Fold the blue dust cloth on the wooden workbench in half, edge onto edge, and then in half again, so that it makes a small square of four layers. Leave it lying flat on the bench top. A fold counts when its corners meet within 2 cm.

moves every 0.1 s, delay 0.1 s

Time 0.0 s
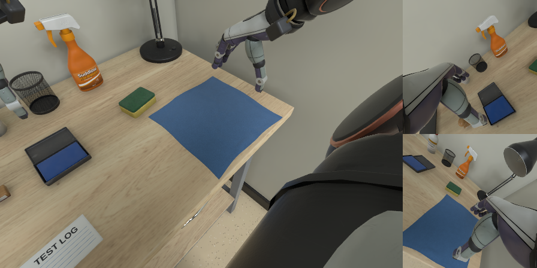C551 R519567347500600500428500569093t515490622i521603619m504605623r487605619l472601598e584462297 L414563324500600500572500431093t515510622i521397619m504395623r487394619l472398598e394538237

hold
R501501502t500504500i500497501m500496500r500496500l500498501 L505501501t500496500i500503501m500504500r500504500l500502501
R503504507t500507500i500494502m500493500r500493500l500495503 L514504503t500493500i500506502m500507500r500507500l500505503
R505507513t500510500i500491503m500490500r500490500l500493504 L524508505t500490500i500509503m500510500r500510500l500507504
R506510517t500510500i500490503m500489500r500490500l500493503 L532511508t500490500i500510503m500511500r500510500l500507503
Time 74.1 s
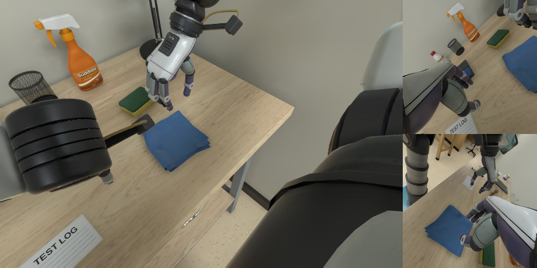C551 R487580342506600505428508431039t515521622i521575623m504575623r487576619l472577607e574505340 L452589302500600500570500429040t515480622i521425623m504425623r487424620l472422607e398542242

hold
hold
R505501499500495500500t500504500i500498500m500497500r500497500l500496500
R509503498499489500500i500497500m500496500r500496500
R512506498499485500500i500497500
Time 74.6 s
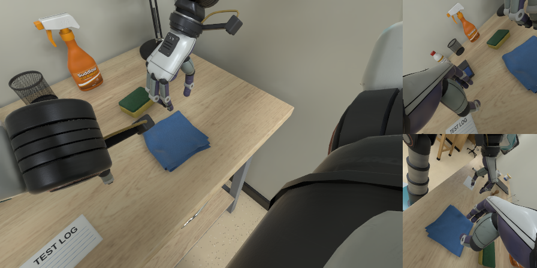C551 R488580341506600506432508427036t515522622i521574623m504573623r487574619l472575607e574506340 L452589302500600500570500429040t515480622i521425623m504425623r487424620l472422607e398542242

R513508497499483500500t500503499i499500500m501500500r500498500
R513509497498483500500t501507499i500498500m500499500
R513510497498482499500t500500501i500499500
R512511498499482499500t500501500i500501500
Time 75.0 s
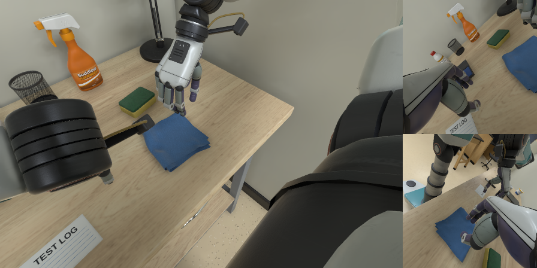C551 R494584340504600505453506412028t516528621i521571623m504571623r487571619l472573607e572508341 L452589302500600500570500429040t515480622i521425623m504425623r487424620l472422607e398542242

R511512498499482500500t499497500i500500501
R511513498498482500500t500498500i500499500
R510513498498482499500
R508514498499482499500
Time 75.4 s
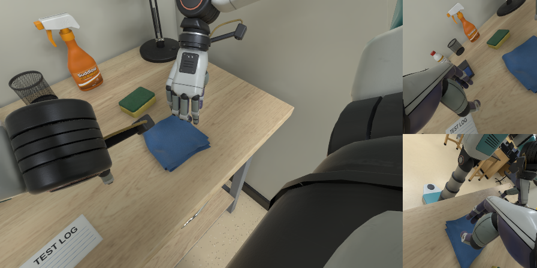C551 R499589339504600503479504402030t515525622i521571623m504570623r487571619l472573607e568508343 L452589302500600500570500429040t515480622i521425623m504425623r487424620l472422607e398542242

R507515498499482500500
R507515498499482500500
R506515499499482500500
R505515499498482499500
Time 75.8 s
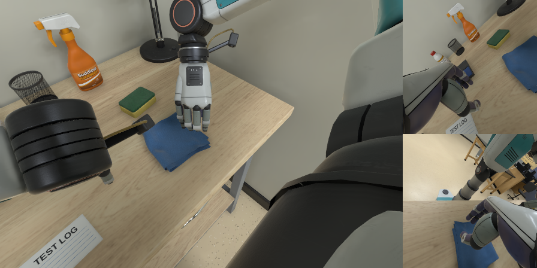C551 R502596339503600502507502400030t515525622i521570623m504570623r487571619l472573607e561508346 L452589302500600500570500429040t515480622i521425623m504425623r487424620l472422607e398542242

R504516499498482499500e474496506
R503516499499482500500e471493505
R502515500499483500500e475497504
R501514500499483500500
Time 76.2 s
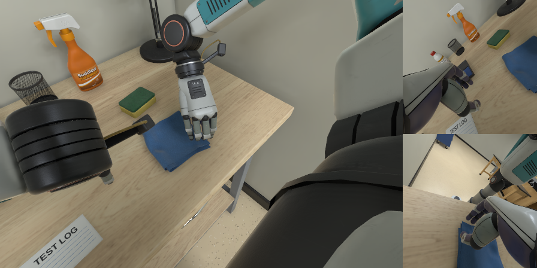C551 R503604338503600501534499406030t515525622i521570623m504570623r487571619l472573607e549507348 L452589302500600500570500429040t515480622i521425623m504425623r487424620l472422607e398543242

R501512500499482500500
R500508500499485500500
R500505499499489500500
R500502499500494500500
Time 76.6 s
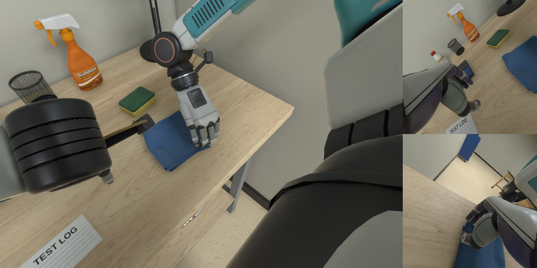C551 R504608338503600499556498417030t515525622i521570623m504570623r487571619l472573607e543508349 L452588302500600500570500429040t515480622i521425623m504425623r487424620l472422607e398542242

hold
hold
R500500500
R501501500
R501502500
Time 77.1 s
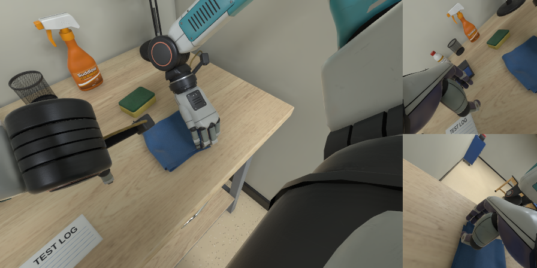C551 R504609338503600500559498419030t515525622i521570623m504570623r487571619l472573607e542508349 L452588302500600500570500429040t515480622i521425623m504425623r487424620l472422607e398542242

hold
R500501500
R500502500
hold
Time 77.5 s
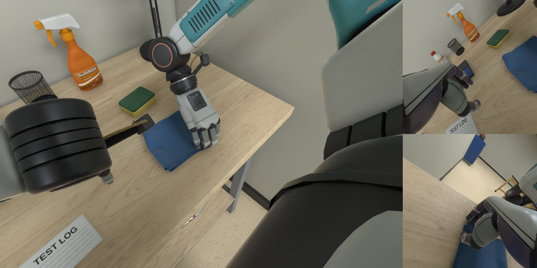C551 R504610339504600500558498419030t515525622i521570623m504570623r487571619l472573607e542509349 L452588302500600500570500429040t515480622i521425623m504425623r487424620l472422607e398542242

hold
hold
Rt500499500
hold
R501501500
Rt500498501
hold
Rt500498501
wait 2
R500501499t500502500i500499500m500497500r500497500l500497500
R501501498499499499500t500503500i500497500
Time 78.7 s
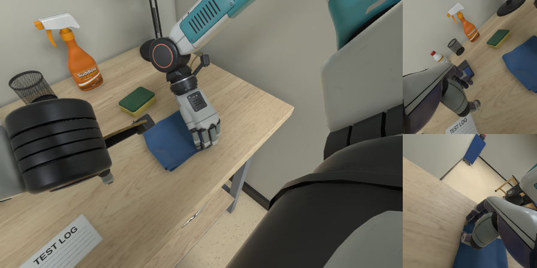C551 R504610339503600500558498419030t515525622i521570623m504570623r487570619l472572607e542509350 L452588302500600500570500429040t515480622i521425623m504425623r487424620l472422607e398542242

R502501498499498499500t500504500m500496500r500495500l501495500
R502501497t500504500i500497500
R502501497500499500500t500504500i500497500m500496500r500496500l500496500
R502501497t500504500i500497500
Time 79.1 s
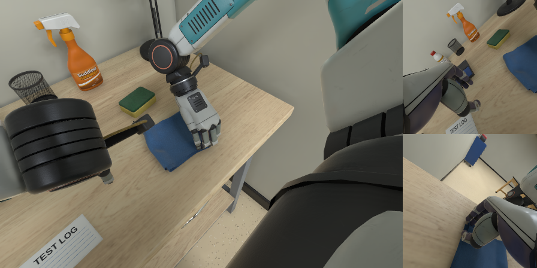C551 R504610338504600500560498420022t515529622i521566623m504565623r487565619l473567607e542509349 L452588302500600500570500429040t515480622i521425623m504425623r487424620l472422607e398542242

Ri500497500
Rt500503499i500499500r500496500l500496500
Rt500507498i500497500m500498500r500495500l500495500
Rt501508497i500497499m500497499
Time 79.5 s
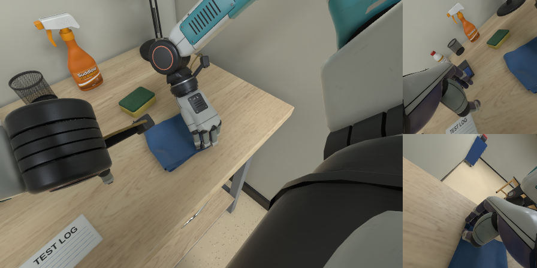C551 R505610337504600500560497420015t515533621i521563623m504563623r487561619l472563607e542509349 L452588302500600500570500429040t515480622i521425623m504425623r487424620l472422607e398542242

R501500499i500497499
Rt500504499r500499500l500499500
Ri500499500m500499500
hold
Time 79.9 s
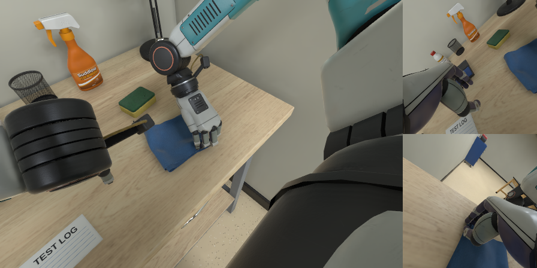C551 R505610337504600499560497420006t516540619i521560622m504560622r487559619l472561607e542509349 L452588302500600500570500429040t515480622i521425623m504425623r487424620l472422607e398542242

R500498500m500499500r500499500l501499500
R500495500t500499501l501497500
R500491500t500498501i500501500r500500501l501499500
R500487499t500496502i500502501m500501501r500502500l500503500
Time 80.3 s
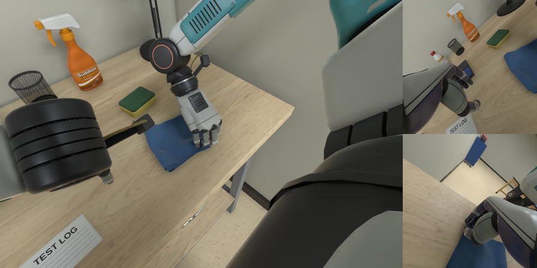C551 R505608337504600499560497420006t516539620i521560622m504560622r487558620l473559607e543508349 L452588301500600500570500429040t515480622i521425623m504425623r487424620l472422607e398542242

R500479499t499491502i500506501m500506501r500508500l500508500
R501471500t499491502i500507501m500507501
R500466500i500503500m500504500l500506500
R500463500t500494500i500504500m500505500r500506500l500506500
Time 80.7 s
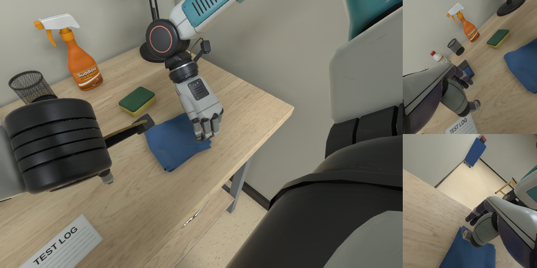C551 R505596337504600500560497420021t515530622i521567623m504566623r487566620l473567607e548502347 L452588302500600500570500429040t515480622i521425623m504425623r487424620l472422607e398542242

R500467499t500492500i500506500m500507500r500508500l500506500
R500476499t500491500i500508500m500508500r500509500l500506500
R500486500
Rl500503500
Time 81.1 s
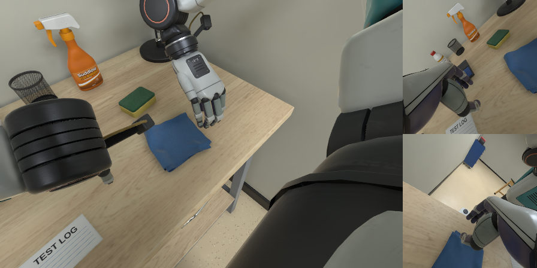C551 R505585337504600500560497420038t514521622i521574623m504574623r487575620l473574608e552498345 L452588302500600500570500429040t515480622i521425623m504425623r487424620l472422607e398542242

Rl500503500
hold
hold
R498500500500503500500
R494500502500508500500
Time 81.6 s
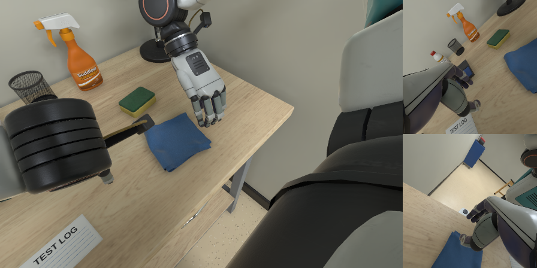C551 R505585337504600499560497420040t514520622i521575623m504575623r487576620l473577607e552498345 L452588302500600500570500429040t515480622i521425623m504425623r487424620l472422607e398542242

R489500503501513501500
R485500504501516501500
R484501505500518500500
R483501505500519500500
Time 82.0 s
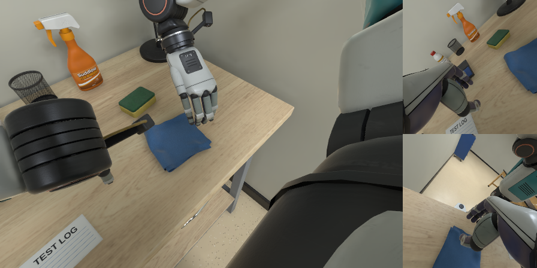C551 R499585339503600499542498409040t514520622i521575623m504575623r487576620l473577607e551499346 L452588302500600500570500429040t515480622i521425623m504425623r487424620l472422607e398542242

R484502505501518501500
R484503504501518501500
R484503504500518501500e497501501
R483504504500518501500
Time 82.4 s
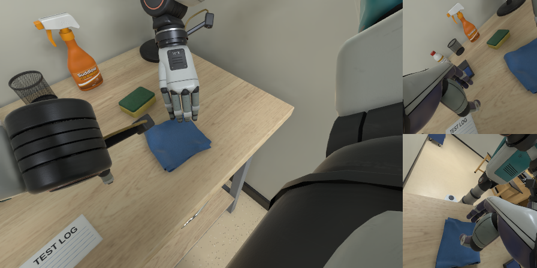C551 R492587341503600499515499401040t514520622i521575623m504575623r487576620l473577607e549500346 L452588302500600500570500429040t515480622i521425623m504425623r487424620l472422607e398542242

R484505504501518501500
R485506504501518501500
R485506504501518501500
R485508504500519501500
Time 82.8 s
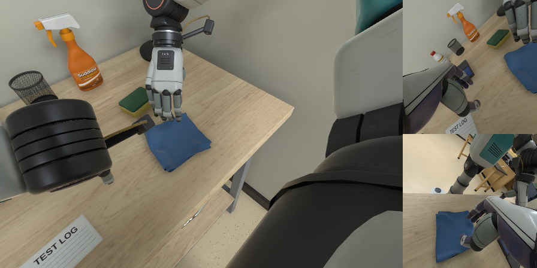C551 R485589343502600499487500401040t514520622i521575623m504575623r487576620l473577607e549502347 L452589302500600500570500429040t515480622i521425623m504425623r487424620l472422607e398543242

R486509504500519501500
R487510503501518501500
R488511502501518501500
R489512502500518500500e500501500
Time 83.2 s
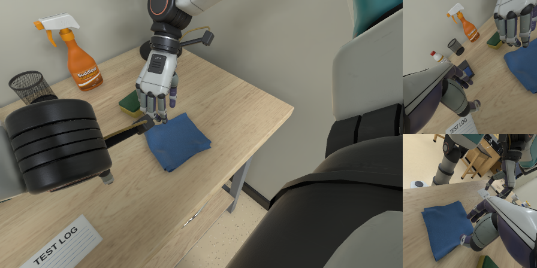C551 R478594345501600500459500409040t514520622i521575623m504575623r487576620l473577607e549504348 L452589302500600500570500429040t515480622i521425623m504425623r487424620l472422607e398542242

R490512502500518500500
R491512502501518501500
R494510501501516501500
R496507500501513501500
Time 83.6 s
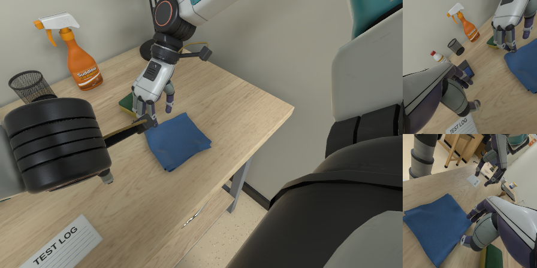C551 R474599346501600500436500423040t514520622i521575623m504575623r487576620l473577607e550505348 L452588301500600500570500429040t515480622i521425623m504425623r487424620l472422607e398542242

R497504500500508501500
R499501500
hold
hold
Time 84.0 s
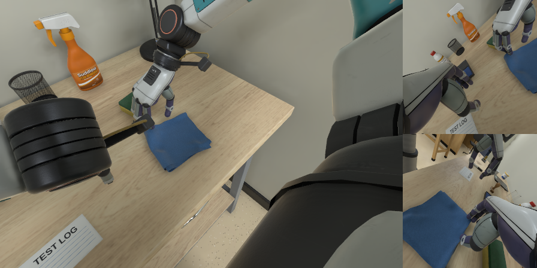C551 R473601346500600500428500430040t514520622i521575623m504575623r487576620l473577607e550505348 L452588301500600500570500429040t515480622i521425623m504425623r487424620l472422607e398542242

hold
hold
R500501499
R500506496
R500509493
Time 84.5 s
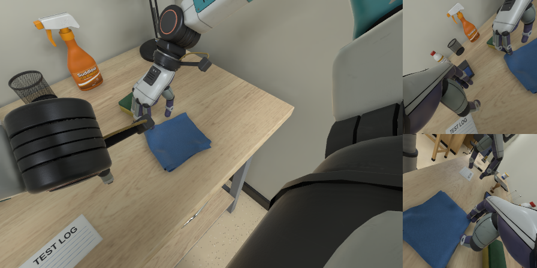C551 R473602345500600500429500430040t514520622i521575623m504575623r487576620l473577607e550506348 L452588301500600500570500429040t515480622i521425623m504425623r487424620l472422607e398542242

R500508495
R500506498
R500505500
R500504500
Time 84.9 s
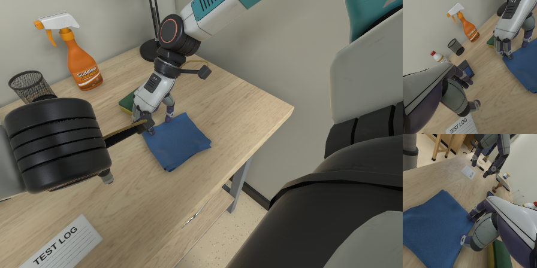C551 R473605344500600500429500430040t514520622i521575623m504575623r487576620l473577607e549507348 L452588301500600500570500429040t515480622i521425623m504425623r487424620l472422607e398542242

R500503500
R500502500
hold
R500500500
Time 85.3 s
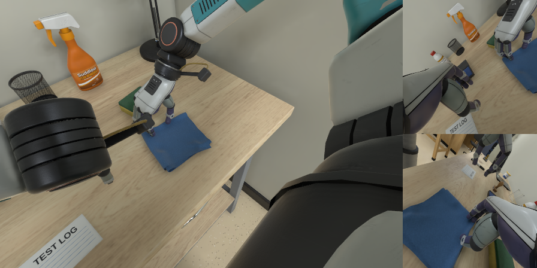C551 R473606344500600500429500430040t514520622i521575623m504575623r487576620l473577607e549508349 L452588301500600500570500429040t515480622i521425623m504425623r487424620l472422607e398542242

R500501500
hold
hold
R501501499
R501504499
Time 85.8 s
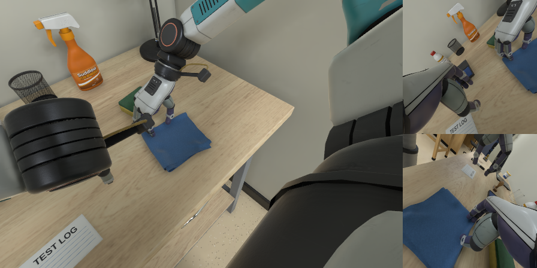C551 R473606344500600500429500430040t514520622i521575623m504575623r487576620l473577607e549508349 L452588301500600500570500429040t515480622i521425623m504425623r487424620l472422607e398542242

R500507499
R500506500
R500504500
hold
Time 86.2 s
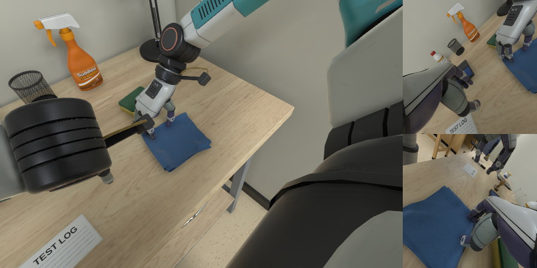C551 R473609344500600500429500430040t514520622i521575623m504575623r487576620l473577607e548510349 L452588301500600500570500429040t515480622i521425623m504425623r487424620l472422607e398542242

Rm500501500
Rt501500500
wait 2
R500495500
R501487500
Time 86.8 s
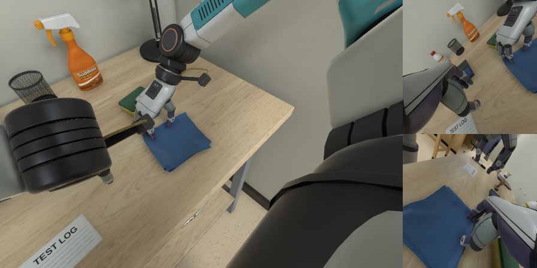C551 R473608344500600500429500430040t515520622i521575623m504575623r487576620l473577607e548510349 L452588301500600500570500429040t515480622i521425623m504425623r487424620l472422607e398542242

R501477500
R502469501
R504463504e513478492
R506461507e515479491
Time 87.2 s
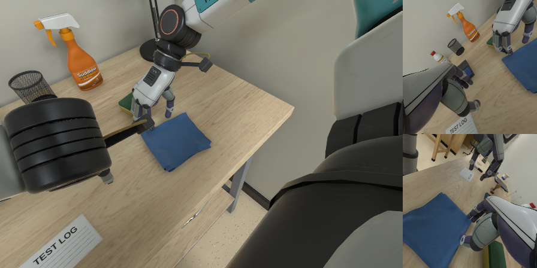C551 R474596345500600500429500430040t515520622i521575623m504575623r487576620l473577607e553503346 L452588301500600500570500429040t515480622i521425623m504425623r487424620l472422607e398542242

R508467507e518491493
R508476507e518502496
R505487505
hold
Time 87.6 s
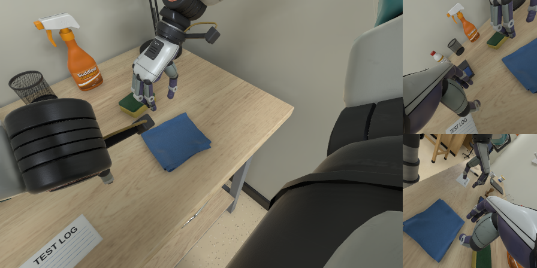C551 R477585348500600500429500430040t515520622i521575623m504575623r487576620l473577607e560501344 L452588301500600500570500429040t515480622i521425623m504425623r487424620l472422607e398542242

hold
hold
hold
hold
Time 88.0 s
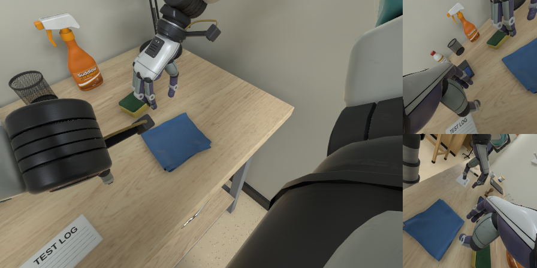C551 R477585348500600500429500430040t515520622i521575623m504575623r487576620l473577607e560501344 L452589301500600500570500429040t515480622i521425623m504425623r487424620l472422607e398542242

hold
hold
hold
hold
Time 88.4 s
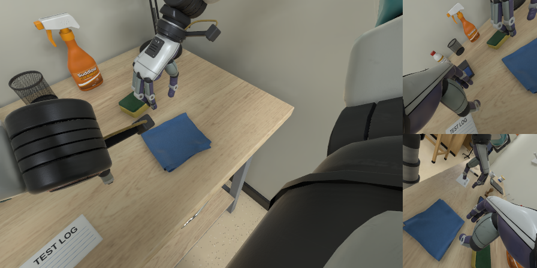C551 R477585348500600500429500430040t515520622i521575623m504575623r487576620l473577607e560501344 L452589302500600500570500429040t515480622i521425623m504425623r487424620l472422607e398542242

hold
hold
hold
hold
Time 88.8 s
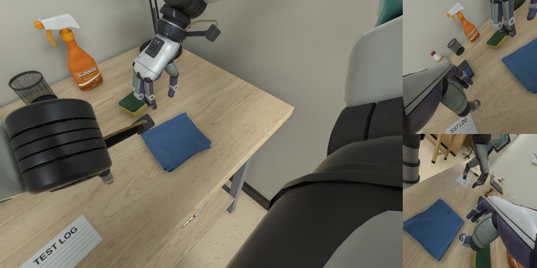C551 R477585348500600500429500430040t515520622i521575623m504575623r487576620l473577607e560501344 L452589302500600500570500429040t515480622i521425623m504425623r487424620l472422607e398542242

done
